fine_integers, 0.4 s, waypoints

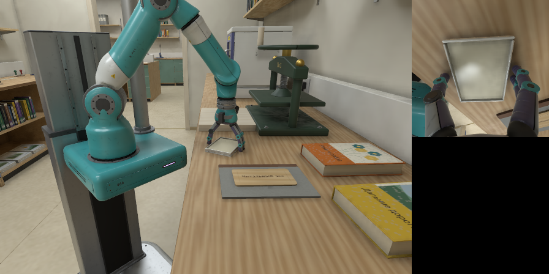R 238 302 14, 0 0 -100, 95 32 0, 103, tips 0 -60 122, 10 58 124, -10 58 124. Camera 727 -253 317, -68 65 -35, 69 72 -1
23780,30187,1384,-18334,-25467,19,10324,0,-5966,12236,967,5811,12374,-967,5787,12353

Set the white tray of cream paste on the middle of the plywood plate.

23783,30193,1401,-18332,-25467,9,7200,0,-5007,12348,967,5140,12385,-967,5039,12461
